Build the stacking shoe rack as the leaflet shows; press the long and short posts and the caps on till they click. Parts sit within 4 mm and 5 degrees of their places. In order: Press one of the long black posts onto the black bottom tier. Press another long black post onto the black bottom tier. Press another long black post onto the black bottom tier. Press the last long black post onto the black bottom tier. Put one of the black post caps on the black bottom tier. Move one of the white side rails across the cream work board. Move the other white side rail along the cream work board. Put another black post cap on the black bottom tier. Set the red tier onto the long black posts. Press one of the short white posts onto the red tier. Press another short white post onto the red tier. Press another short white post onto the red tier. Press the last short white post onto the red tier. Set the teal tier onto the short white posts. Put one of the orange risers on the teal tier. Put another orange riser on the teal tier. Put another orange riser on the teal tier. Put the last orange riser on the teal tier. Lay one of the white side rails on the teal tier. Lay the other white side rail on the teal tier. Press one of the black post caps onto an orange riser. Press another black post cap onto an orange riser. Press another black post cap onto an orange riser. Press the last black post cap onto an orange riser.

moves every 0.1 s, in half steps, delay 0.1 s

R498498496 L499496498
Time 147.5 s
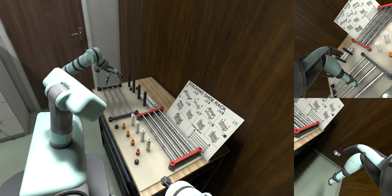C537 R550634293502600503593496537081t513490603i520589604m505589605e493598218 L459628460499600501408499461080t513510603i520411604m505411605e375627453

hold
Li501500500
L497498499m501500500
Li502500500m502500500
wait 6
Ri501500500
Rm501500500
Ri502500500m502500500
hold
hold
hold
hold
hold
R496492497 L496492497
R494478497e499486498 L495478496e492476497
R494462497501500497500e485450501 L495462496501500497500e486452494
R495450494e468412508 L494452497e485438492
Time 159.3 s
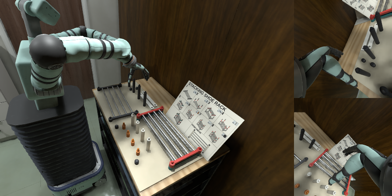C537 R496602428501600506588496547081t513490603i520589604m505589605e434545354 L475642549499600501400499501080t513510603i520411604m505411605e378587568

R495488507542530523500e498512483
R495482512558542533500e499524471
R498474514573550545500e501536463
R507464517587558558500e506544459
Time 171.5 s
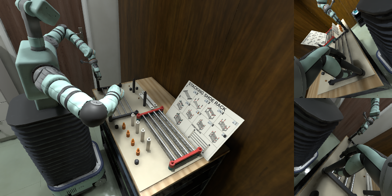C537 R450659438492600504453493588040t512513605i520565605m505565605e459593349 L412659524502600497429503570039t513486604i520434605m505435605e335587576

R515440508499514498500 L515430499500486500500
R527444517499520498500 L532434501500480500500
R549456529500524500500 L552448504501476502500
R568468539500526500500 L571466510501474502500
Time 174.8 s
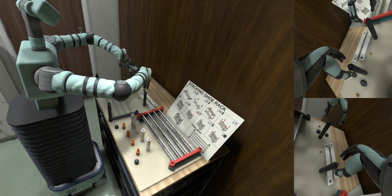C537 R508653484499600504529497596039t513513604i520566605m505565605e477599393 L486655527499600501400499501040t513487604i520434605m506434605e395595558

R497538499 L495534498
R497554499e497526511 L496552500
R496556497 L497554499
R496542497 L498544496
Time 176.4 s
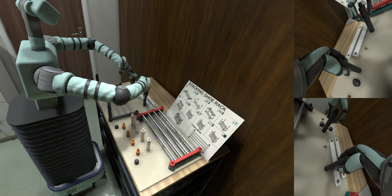C537 R508669484499600504529496596018t513523605i521553606m505553606e476607395 L486670527499600501400499501017t513476605i520447605m506447605e395603556

R497472499t502523491i498490496m499490495 L492468502i498509497m499508496
R493466495500504500500t502522492m499491496 L484460504t502480493i498511497m500511496
R485464481500508500500t502522492i498489496m499490496 L468458517499500498500
R480466461502512499500i498488496 L449464531t501482493i499510497m500513495
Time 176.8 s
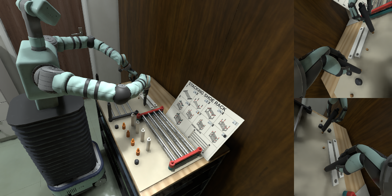C537 R508664483500600504531496595014t513525604i520552605m505552605e476603391 L484663528500600501400500501013t513473603i519449605m505445605e392599560

R470470443502516499500 L431472541499500498500i499507497
R462476432503520501500 L423480547t500482493i500505499m499516494e431476545
R459482431503520501500 L421488548e428478540
R462488436501516502500 L423494547500500500500e427486533
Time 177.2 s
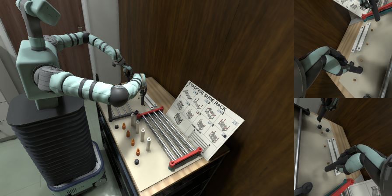C537 R502658471501600507543494590014t513525604i521552605m504551605e474597376 L470658538502600501400502501009t514471603i519453604m505445606e376594569

R467492450500512500500 L433498540t500481493m500517493e432490526
R471498461500510500500 L445500533e448492518
R480502474498508501500 L463502519500500500500e465496511
R487502484499504503500 L479504511t498484494i500501499m500516492
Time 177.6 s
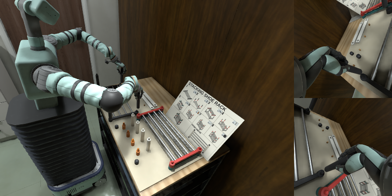C537 R495657460502600507551493586014t513525604i521552605m504551605e471595367 L456658546503600501400502501008t514471604i519454604m505445606e364592574

L491502505t498488495i500499500m500515493
R498498496500500500500
hold
Lm499514494
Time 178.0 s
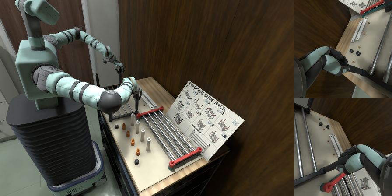C537 R494658459501600507552493585014t513525604i521552605m504551605e470595366 L455658546502600501400502501010t513472604i520453604m506445606e363592574

L496498497
R497500499 L495498491508502498500
R499504498501502502500 L493498486515502494500
R499504498 L494500489511500494500
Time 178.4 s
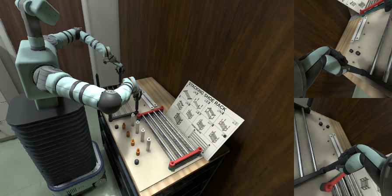C537 R494658459501600507552494585014t513525604i521552605m504551605e470595366 L454658545504600506400503502010t513472604i520453604m506445606e363593574

L497502495
R497506499 L497508499
R497514499 L498514501
R498516501 L498518501
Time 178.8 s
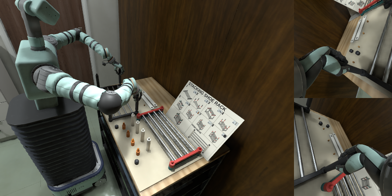C537 R494660459501600507553494585014t513525604i521552605m504551605e470597367 L454660545505600508400505502010t513472604i519453604m506445606e363595574

R500516500 L497518499
R497518499 L496518497t498486496i500499501m499515493
R496518497 L498516496
R496512497 L497512499t498486495
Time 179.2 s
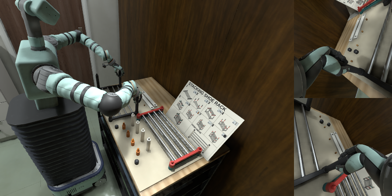C537 R494664459501600507553493585014t513525604i521552605m504551605e470599367 L454664544506599508400505502010t513472604i520453604m506446606e364597574

R497510499500500500500 Lt498484494i499506497m498515493
Lt499483494i499507497m498517493
Lt499482493i499507497m498518492
Rt501516495i498491497m500492497 Lt500486495i499502499m499514494
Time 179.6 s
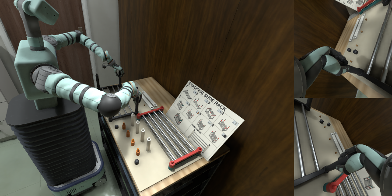C537 R494664459501600508553492585013t513526604i521552605m504552605e470599367 L454664544506599509400506502007t512471603i519457602m505445605e364598574

R499504498t500505499i499497499m500497499 L498504505t500495499i500499501m500505499
R499500498t500499500i500501500m500501500 L498500505t500501500i501496501m501500500
Rt500499500i500501500m500501500 Lt500502500i501496501m501499500
R497500499t500498500i500501500m500502500 L497500504t499502500i500495501m501499500
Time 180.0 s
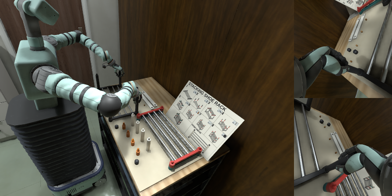C537 R494664459501600508553493585016t513524604i521553606m504553605e470599367 L454664544505600508400505502009t513472604i519457603m505444606e364597574

Rt500498500i500502500m500502500 Lt499502500i500495501m500498500
R497494499t500494500i500507500m500506500 L499496503t499506500i501489501m500495499
R497484499t500491500i500511499m501509500 L499490503t499514500i501482501m500489499
R497472499t500493500i499508499 L498482501t500516500i501477501m500491500
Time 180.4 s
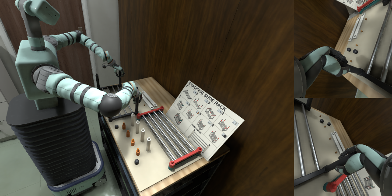C537 R494664459501600507553493585025t512520604i521558606m504557605e470598367 L454665545505600508400505502019t513476604i520448604m505440605e364597574

R497450499500502500500i499504500 L497474499t500510500i500487501m500495500
R498430501500508500500 L497470499i500496501
R502428508500512500500 L497476499
R507436517498516501500i500499500 L498486496
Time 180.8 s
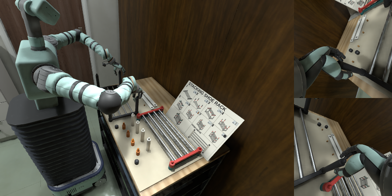C537 R495652459501600508556493583036t512515604i520564605m505563605e470592366 L454660545505599508400505502043t512488604i520432605m506433605e363594574

R515456528498516501500 L503500489503500501500
R522482538498516501500 L510510481
R530510550500518500500 L524520476505500502500
R538532559500518500500 L534526475507498501500
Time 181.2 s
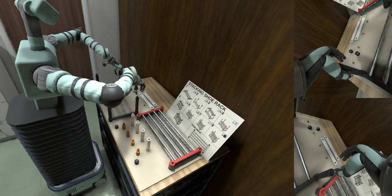C537 R499646466501600506566495575036t512515604i520564605m505563605e474592376 L456661542505599510400505502043t512489604i520433605m506433605e368596573

R543544565499518498500e519534585 L547530478509498500500e561524475
R545550569499518498500e514536587 L559532483510500502500
R541556571499518498500 L565532491510500502500
R537560571499518498500 L566528497510500502500
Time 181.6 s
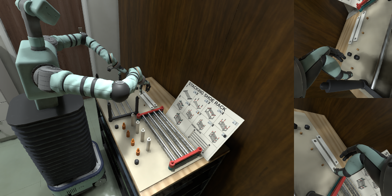C537 R509656481501600505576496565036t512515604i520563605m505563605e477600395 L468668538503599517400503501043t512489604i520433605m506433605e382602566

R533562571501516497500 L568528501512500501500
R529564568501516497500 L567528503512500501500
R523564565501516497500 L562526502509500500500
R517560559501514497500 L553522502509500500500
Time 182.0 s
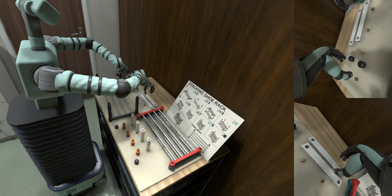C537 R516671496501600504583497555036t512515604i520563605m505563605e473610416 L483675539501597524400500501043t512489604i520433605m506433605e394607556

R511552546501510497500 L539518502
R505544531501508497500 L528516501506500499500
R499530516501506497500 L515512499
R497518504501504497500 L505508497
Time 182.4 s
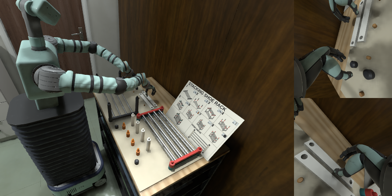C537 R519682506501600504587497549036t512515604i520563605m505563605e466616430 L491680540500596528400500501043t512489604i520433605m506433605e400611549

R497508499 L501504497502500499500
hold
L497498499
hold
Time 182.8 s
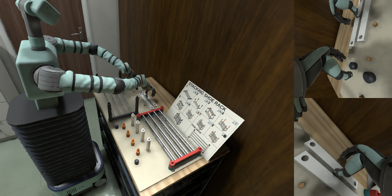C537 R519684506502600504588496548036t512515604i520563605m505563605e465617430 L492681540500596529400500501043t512489604i520433605m506433605e400611548

hold
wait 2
R495496496
hold
hold
